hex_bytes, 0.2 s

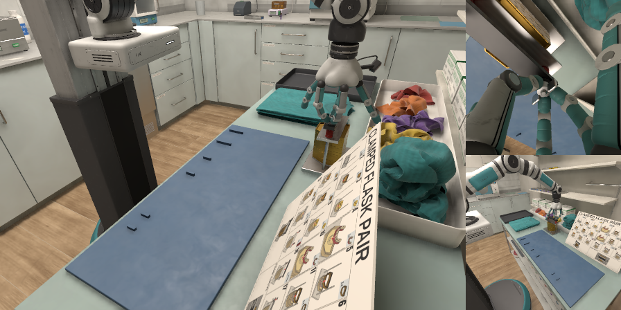R 244 313 653, 0 100 0, -61 0 -80, 13, tips 0 -14 146, 100 -32 140, 10 12 146, -7 13 146, -89 -29 145. Base. Camera 496, -2 54 84, 100 4 0

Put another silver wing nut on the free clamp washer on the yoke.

8048007FE80C812975E8A80080080080080080080281C8037F181E802800800800800800800
